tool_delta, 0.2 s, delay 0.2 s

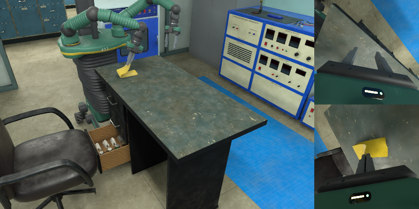R -200 685 1576, -37 92 -16, 84 40 37, 3. L 99 634 1783, -13 97 -22, 87 0 -49, 60. Base. Camera 1370, 0 55 84, 100 0 0

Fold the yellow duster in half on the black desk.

R501499504501500500497 L499499499 B500500500
